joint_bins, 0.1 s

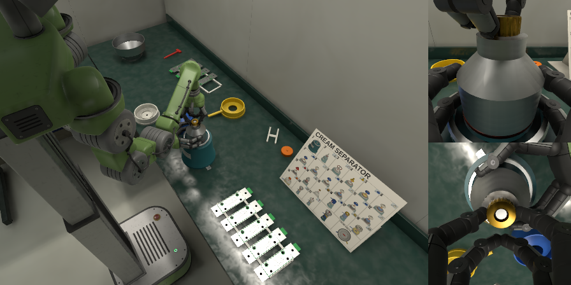R joints -34 2 51 62 115 153 5, 459 54 1034, 0 0 -100, -81 58 -1, 26, tips 18 -19 147, 18 23 147, -18 6 146, -18 -4 146. L joints -47 -31 11 91 65 48 10, 443 41 960, 99 -13 -10, -13 -99 1, 82, tips 18 48 147, 18 -49 146, -18 -48 147, -18 48 147. Torso joints 846. Base. Camera 58 -735 1919, 34 54 -77, 83 -55 -2

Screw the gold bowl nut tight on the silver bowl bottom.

129 129 127 128 127 130 132 22 128 128 128 128 128 128 128 128 128 128 128 128 128 128 128 128 128 128 128 135 128 128 128 128 128 128 128 128 128 128 128 128 128 128 128 128
